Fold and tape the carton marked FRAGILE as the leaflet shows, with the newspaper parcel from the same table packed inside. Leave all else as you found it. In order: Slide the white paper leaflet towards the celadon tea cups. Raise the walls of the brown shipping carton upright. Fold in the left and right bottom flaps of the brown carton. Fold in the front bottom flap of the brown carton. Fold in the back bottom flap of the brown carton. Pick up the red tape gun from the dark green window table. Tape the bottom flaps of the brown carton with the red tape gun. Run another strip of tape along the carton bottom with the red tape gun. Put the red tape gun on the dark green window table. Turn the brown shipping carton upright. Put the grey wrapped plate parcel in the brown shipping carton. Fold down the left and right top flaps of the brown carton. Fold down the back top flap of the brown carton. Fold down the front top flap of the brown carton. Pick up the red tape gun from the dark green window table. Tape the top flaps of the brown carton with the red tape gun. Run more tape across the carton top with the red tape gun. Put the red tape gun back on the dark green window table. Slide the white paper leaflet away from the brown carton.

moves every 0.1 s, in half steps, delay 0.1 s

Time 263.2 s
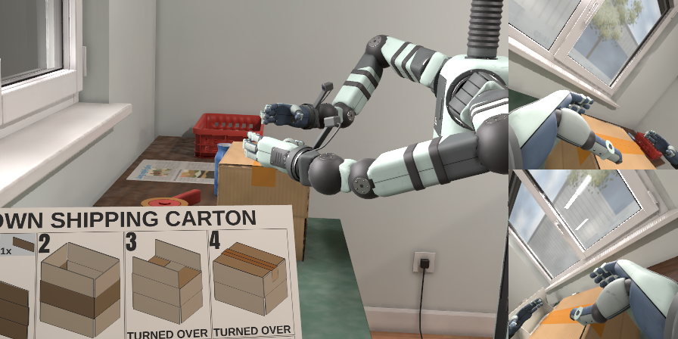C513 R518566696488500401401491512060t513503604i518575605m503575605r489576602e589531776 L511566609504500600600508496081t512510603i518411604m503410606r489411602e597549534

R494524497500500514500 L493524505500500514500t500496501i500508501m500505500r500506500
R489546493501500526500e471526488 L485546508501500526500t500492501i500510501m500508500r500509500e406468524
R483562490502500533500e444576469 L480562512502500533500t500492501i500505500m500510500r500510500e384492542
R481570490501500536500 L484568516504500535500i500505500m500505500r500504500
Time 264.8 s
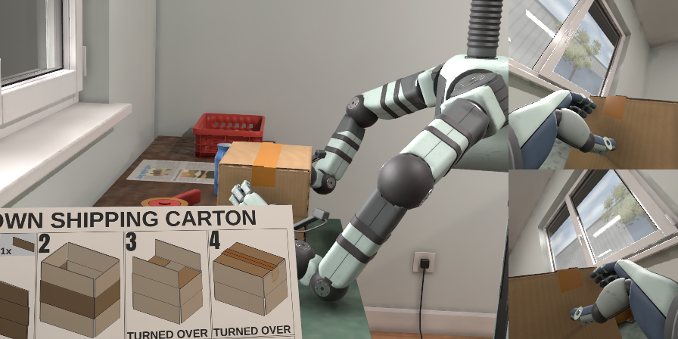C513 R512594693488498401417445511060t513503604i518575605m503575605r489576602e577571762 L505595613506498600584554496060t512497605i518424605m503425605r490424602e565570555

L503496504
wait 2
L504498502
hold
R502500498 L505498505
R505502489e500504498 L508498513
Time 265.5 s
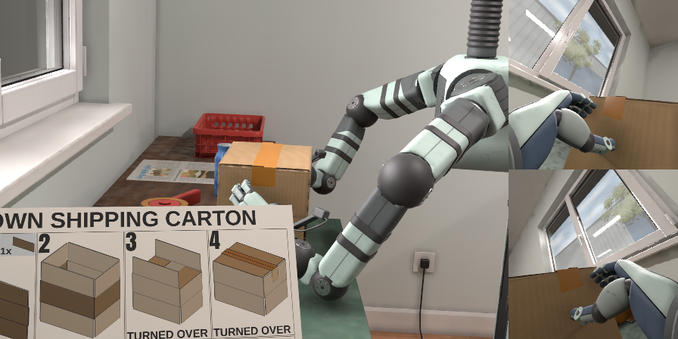C513 R512594693488498401417445511060t513503604i518575605m503575605r489576602e577571762 L505594613506499600584554496060t512497605i518424605m503425605r490424602e565569554

R507504477e504510499 L511498522502498500500
R505504478500502498500 L510498519e506506497
R504502484 L506498515e508508497
R502498488500500500500 L504498515e506508499
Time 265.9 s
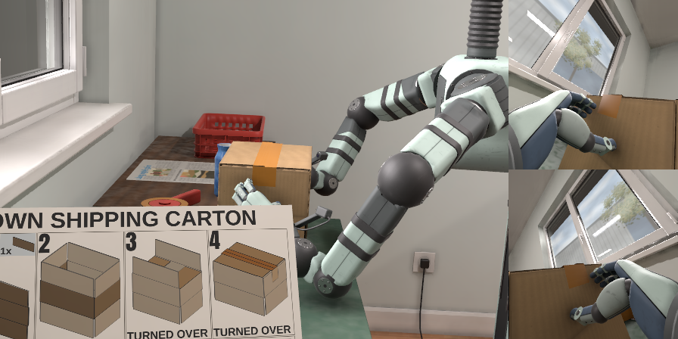C513 R513595689487498401417446512060t513503604i518575605m503575605r489576602e577572762 L506594616505498600584554497060t512497605i518424605m503425605r490424602e566569553

R502500486 L506500519
R502500484t500501501
R502498484 L504498517
R502490484 L502488516500500498500t499497500
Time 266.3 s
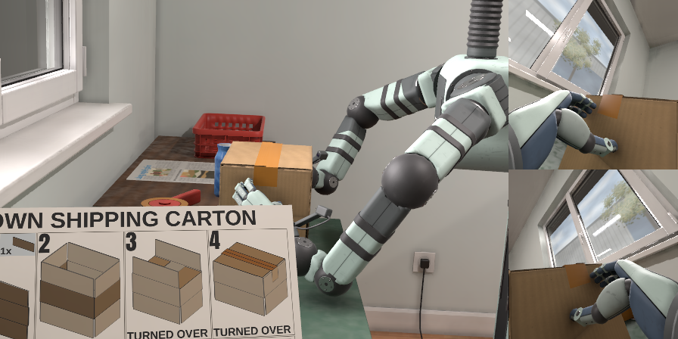C513 R513595688488499401417446511061t513502604i518575605m503575605r489576602e577571762 L506594616506499600584554496062t513499604i518424605m503425605r490424602e566569553

R502480484497502496500 L502476516501498496500e508486487
R502474486t501504501m500501501 L504470517502498496500t500494501
R504476486497500496500 L506472517502498496500t501493501
R502486486i500498500m500500501 L504482517t502492501
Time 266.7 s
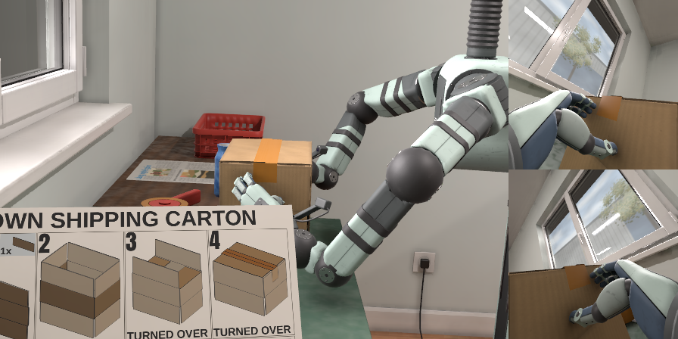C513 R513590688488499401416448511062t512501605i518575605m503575605r489576602e577567765 L506590616506499600585552495065t511502604i518424605m503425605r490424602e568564549

Rt501510500i499495500m500498500 L504492517
Rt501516500i499492500m500495499 Lt503489501
Rt502519499i500491500m500495499 Lt503489501
R504496484498502498500t502497500i500505500m500502500 L504496517504498497500t502493501i500501500
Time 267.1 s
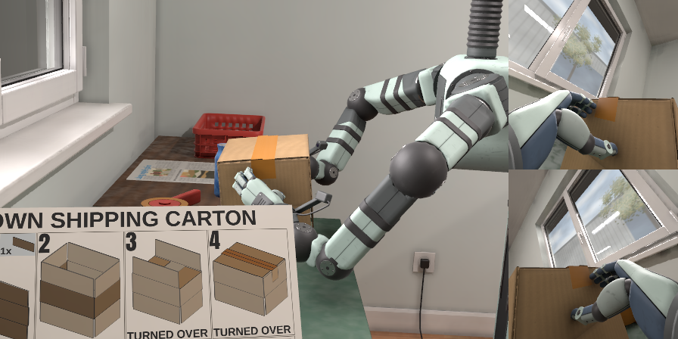C513 R512589688489499401415449510050t511509605i517569605m503572605r489576602e577566765 L506589616506500600586552495063t512500604i518424605m503423605r490424602e569564549

R506488481496504483500t502490500 L506488513502500482500t501492501i500504500m500504500
R511478475494504467500t502486500 L507478509498502467500t500489500i500507500m500506500
R518474470493504461500t503490500 L509470505497500459500t500498500i500499500m500501500
R518476470493506459500 L509472505497500457500
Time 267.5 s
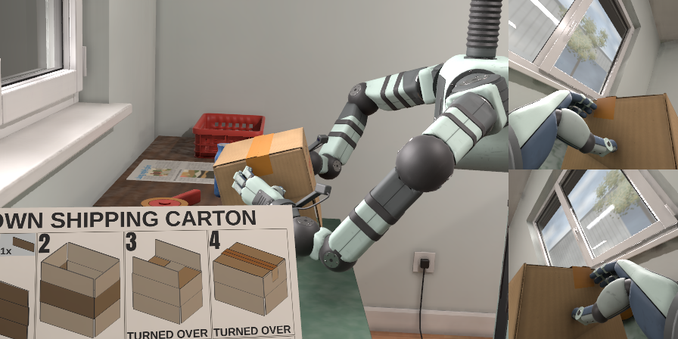C513 R513586687487499401408463512060t511502604i517575606m503574605r489576602e580559769 L506586614507500600593537493057t512497604i518429605m503427605r490424602e574556543

R516486470493504457500m500503501 L507482505497500457500
R512496471494504455500 L507492505496500455500m500499500
R512500471492504455500t502500500m501504501 L507498505496500453500t502495501
R514498470492504455500t503502500m501504501 L508498503496500453500t502494501
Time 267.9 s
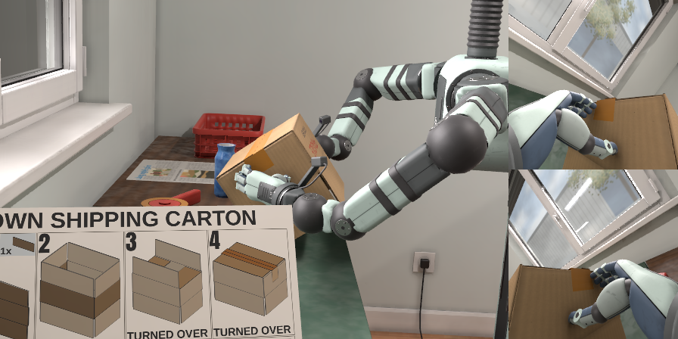C513 R516584683484500401401495516064t512498604i517576605m503574605r489576602e582551773 L507583612509501600599505491064t512501604i518425605m503425605r490424602e583549538

R516496470494504453500m501504501 L508498503494500453500t502493501
R516496472494504453500t502503501m500504501 L508500503494500453500t502491501
R514500472492504455500t502503501m500503500 L507504505494500455500t502490501
R511504473492504455500t502503501 L507506507492500455500t502489501
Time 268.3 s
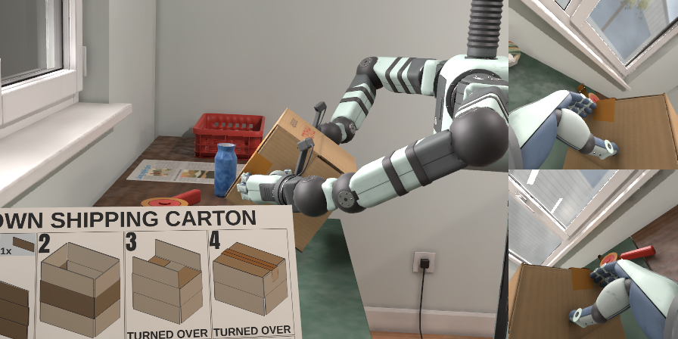C513 R518584680482501402406530517063t513500604i517576605m504577606r489576602e583543774 L508584608512500599595470489065t512502604i518425605m503425605r489424602e589546536

R511506473494504455500 L507508509490500452500t502488501
R511506473494504455500t501503500m500500499e478468483 L507506511490500454500t501488501
R512506471494504453500 L509508511490500454500t501489501
R510506471494504453500 L509510511490500454500t501490500
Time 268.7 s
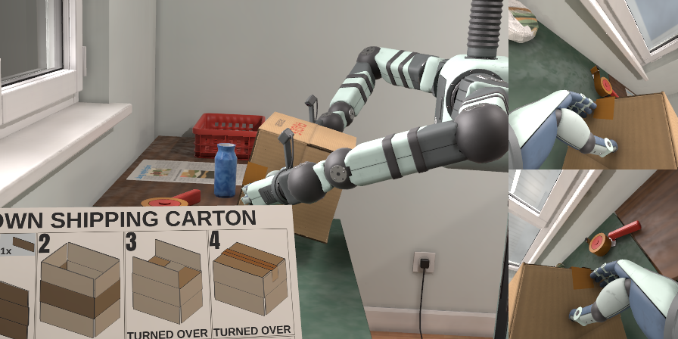C513 R520586677481502402422561516062t513502604i517576605m504578605r489576602e583537773 L508586606514501599579439489060t513498604i518425605m503425605r490424602e588545536

R510506471494504455500m500498501 L509510511488500454500
R509506473492504453500t501503501m500497501 L509508511488502454500t500492500
R509506473492502453500m500496501 L509510511488502454500
R507508475492502455500m500495501 L506514513485502456500t499496501
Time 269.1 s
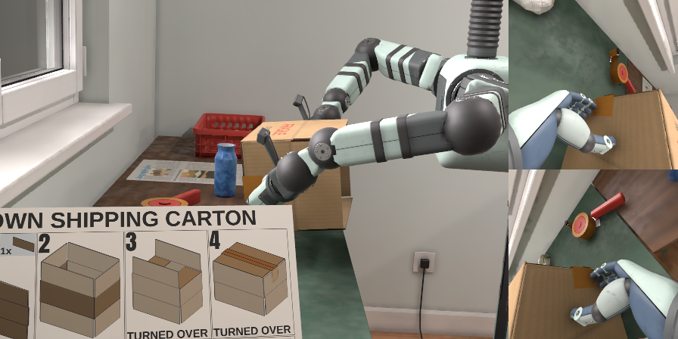C513 R522589675480503402448585513062t513503604i517576605m503580605r489576602e580531770 L509589604516501599553416492056t514493604i518425605m503425605r490424602e581542539

R507510477492502455500m500494501 L506514513485502456500e453490522
R507510475492502455500m500493501 L506514513486502454500t498497501
R505510474492502455500m500493501 L506516513488502454500t498497501
R505510476492500455500m500493500 L506514513487502456500t498497501
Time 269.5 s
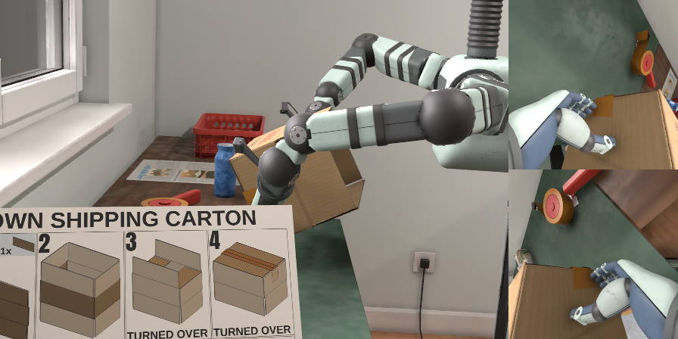C513 R523592673479504402480598508061t513503605i517576605m503578605r489576602e577530767 L510592602518501598521402497058t513495605i518425605m503425605r490424602e571539544

R505510476492500455500 L506516513485504456500
R505510476492500455500m500495500 L506516515485504456500
R503514480492500455500t502502500 L504516517485504456500
R502514482492500455500 L504518519485504456500t501492500
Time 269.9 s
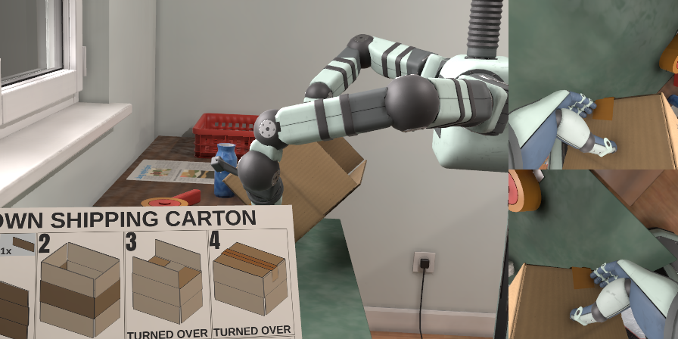C513 R524596672480503402514599500059t512503605i517576605m503574605r489576602e573532764 L511596601519500598487401503062t511499605i518425605m503425605r490424602e558536555

R500514484492500455500m500498500 L503518521485504456500
R500516486492498455500m500499500 L506518519485504456500t501491500
R500514486492498455500 L504518519485504456500t501490500
R500514484492498455500m500499501 L502520518485504456500
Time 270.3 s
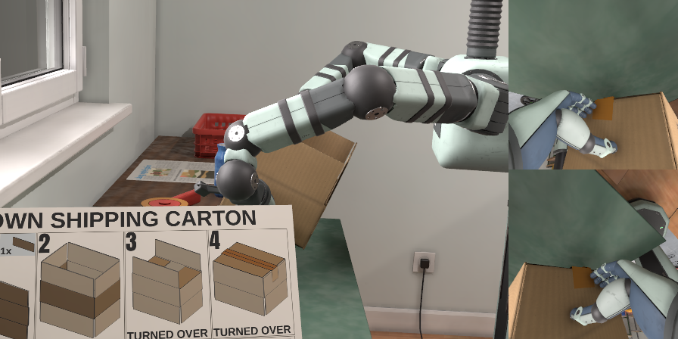C513 R525600671481503402546588494058t513504604i517576605m503574605r489576602e569538761 L511600601520501598455411510061t512498604i518424605m503425605r490424602e545536573

R498522484491498459500m500499501 L504526517487504458500e470542563
R496532485491498463500m500499501 L506536517489504460500e483554538
R498536486493498463500t501499501 L506542517489504462500t500493501e488566533
R498536488493498463500m500499500 L506542517488506464500e497574520
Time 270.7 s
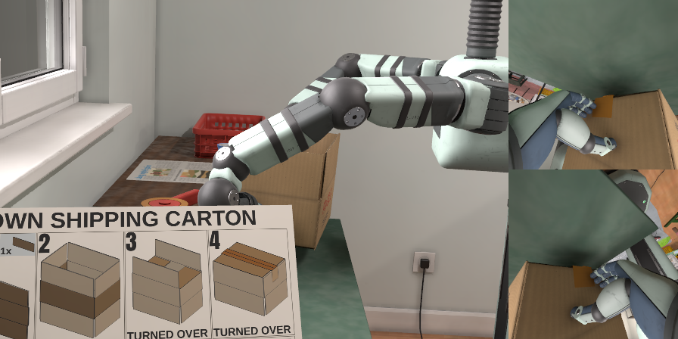C513 R525606671482502402571569489058t513505604i517576605m503575605r489576602e565547757 L511607600520500598430430515059t513496604i518424605m503425605r490424602e541547581

R500534488493500473500t501498501 L508538519491506473500t499494501e503566504
R500528484496500483500t501498500 L508534519494504481500e511554495
R500518484497498492500t501498500m500500501 L508522517t498495501e509536495
R500510484t501498500 L508512517e504520501
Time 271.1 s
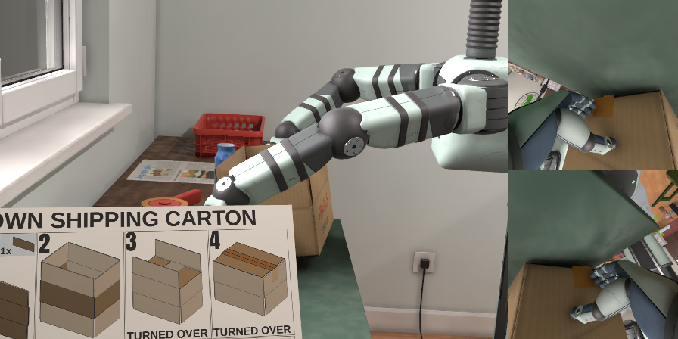C513 R525614672482502402583555486058t512504605i517576605m504574605r489576602e564554753 L511614601521500598418445517060t512497605i518424605m503425605r490424602e543558580

R498506486t503498500m499501501 L508508519e499512504
R498506486m499502501 L508506519e499508508
Rt506499500 Lt502490500e497506508
hold
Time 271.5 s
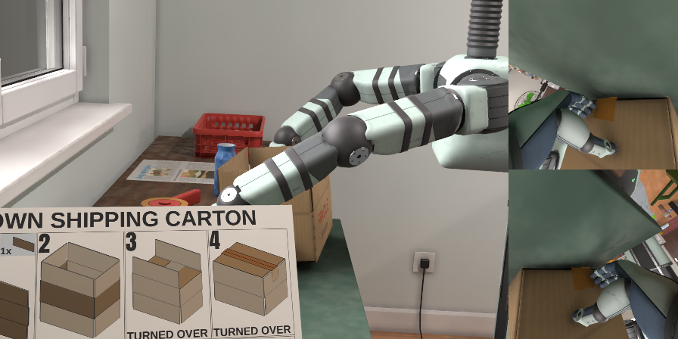C513 R525616671482502402583554486059t508503604i517576605m504574605r489576602e563555753 L511616600520500598418445517063t510500605i518424605m503425605r490424602e543559579

Rt509499500m499503501 Lt503488500
Rt510499500 Lt504488501
Rm499503501 Lt505487501
R500502486t510500501m499503501 L506502517
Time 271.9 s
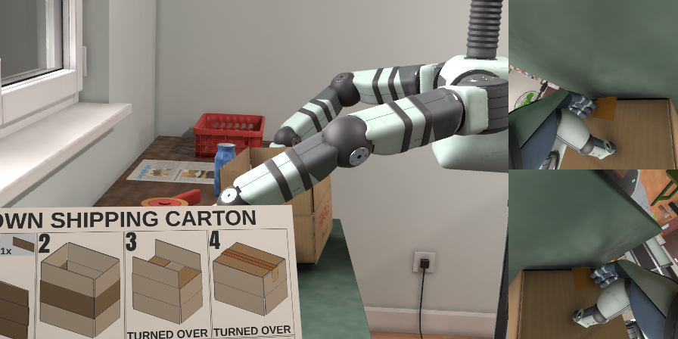C513 R525616671482502402583555486061t510502604i517576605m504575605r489576602e563555753 L511616601520500598418445517063t510500604i518424605m503424605r490424602e543559579

R500504488 L506506517t505487501
R501502494502498502500 L505504511498506502500t506487501
R502498502501498506500t508500500 L504500502499506506500
R503492510504500517500 L499496494500506518500t507491500
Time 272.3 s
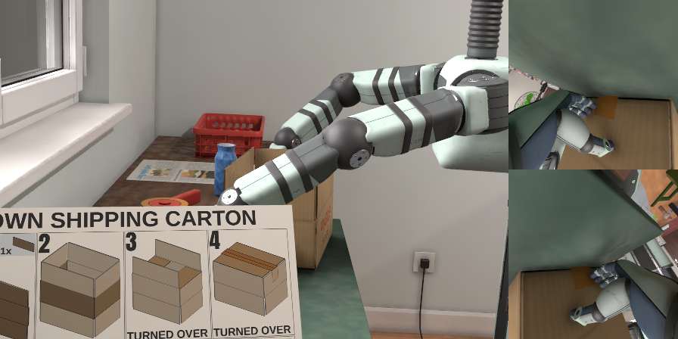C513 R525616671483502402582556487061t516503605i517576605m503578606r489576602e563555753 L511617600521500598419444518057t511494605i518424605m503425605r490424602e543560579

R504486519506500529500t501500500m499499500 L498488488502504531500
R507466523507500537500t495500500m500498499 L500464482505502537500t499506500
R508448519509500539500t494500500m501498499 L502446482507500539500t496510500
R506440517509500541500t495500500 L504440484507500541500
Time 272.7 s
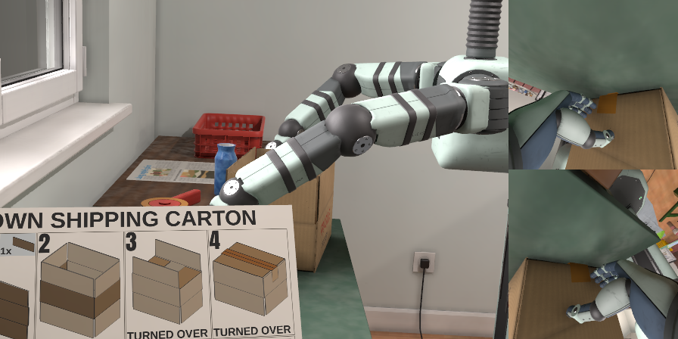C513 R525611675482502402567574490061t517503605i517576605m503576605r489576602e567544759 L510612597523502597434427517053t516489605i518424605m503425605r490424602e546545570

R504440517509500541500 L504440486509500543500
R506442519509500541500 L502440488509500543500
R505440521509500541500 L500438488509500541500t499501500
R500430514509500537500 L497430490507500537500
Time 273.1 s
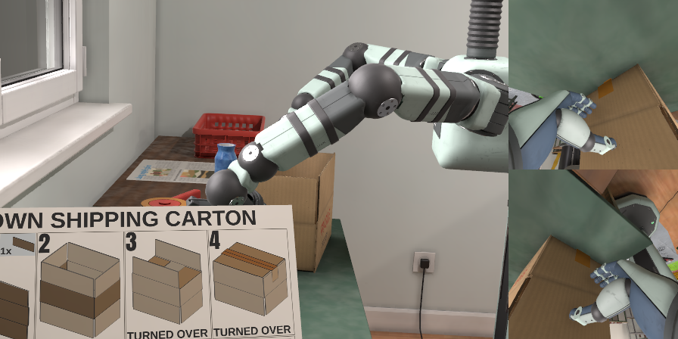C513 R526596679481503402537593496061t513503605i517576605m503576605r489576602e575532766 L509598593522503598465407510059t513496605i518424605m503425605r490424602e554529560

R495418507508500533500 L495418493506500535500
R493412505506500533500 L492412499506500533500
R493408507506500533500e531458510 L492408503506500531500
R495406507508500531500e531460508 L492408503508500531500
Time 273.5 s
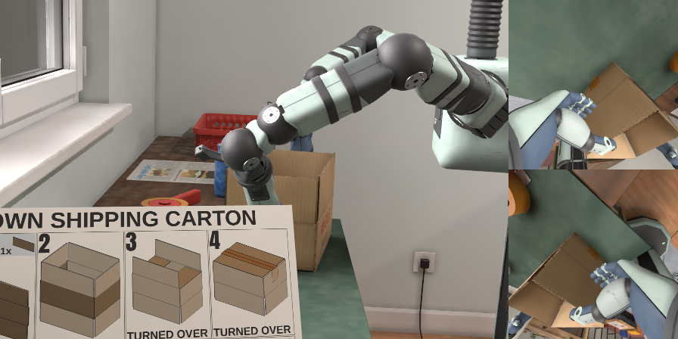C513 R525580680480504402515599501061t513503605i517576605m503576605r489576602e583522770 L507582592521503598486401506060t512497605i518424605m503425605r490424602e564517555

R489410507510500532500t499498500i500502500m500502500r500503500 L487412506506500533500t500503500i500498500m500497500r500498500
R457428509519500523500t499495500i500506500m500506500r500506500 L472434533492496527500t500506500i500494500m500494500r500494500
R420444512532502514500t500492500i500508500m500509500r500509500 L451454564479492522500t500509500i500491500m500491500r500491500
R402456510539504511500m500507500 L441466581471492519500e474450559
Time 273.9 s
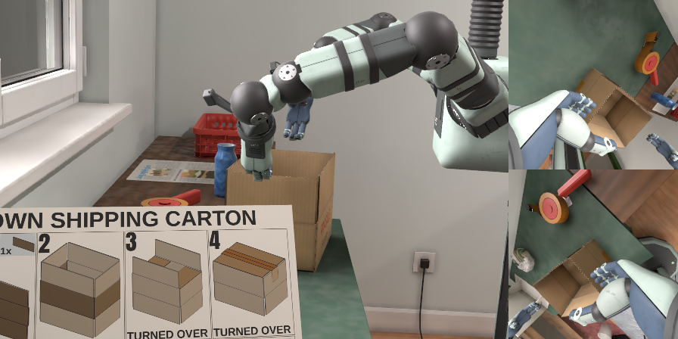C513 R518563681479512403495599513068t512499605i517580606m503579605r489580602e584510765 L502565597518510598509401508068t512501605i518420606m503421605r489420603e568509557

R400462507539506511500 L439468583471490519500i500497500
R406460506539506511500t500499500r500501500 L445464582473490521500
R413460505539504511500 L449460580473490521500
R413460501539504513500 L447458580471490521500
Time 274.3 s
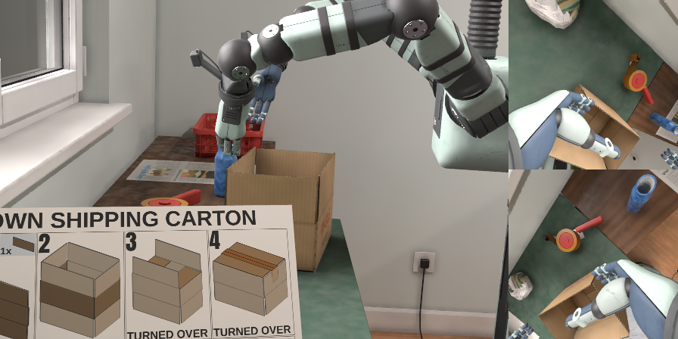C513 R496555683474538411488590542078t513494605i517584605m503585605r489585602e574498743 L488559614508532594521407530078t512506605i518415605m503415605r489415603e562498573

R411462503539506513500 L443460579471490521500
R407464504539506511500 L441462583473490521500
R413466503535506511500 L441466581473490519500
R450476498523504509500 L441468579471490519500
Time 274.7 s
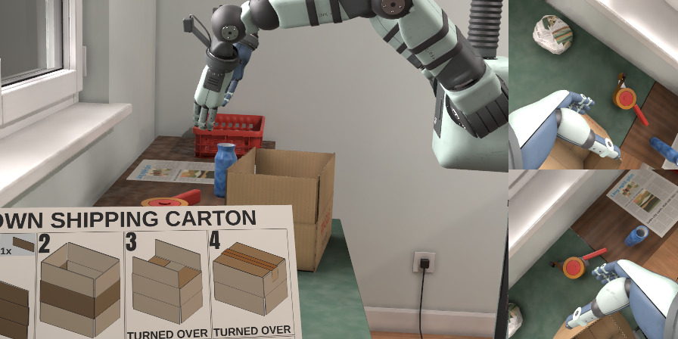C513 R475548684467559427484573566078t513494605i517584605m503585605r489585602e565499714 L474551631495552586531419550078t512506605i518415606m503415605r489415603e557493594

R486490500 L448470572473490519500
R503496506 L472480549484494512500
L494492519495498505500
R504500499500500500500
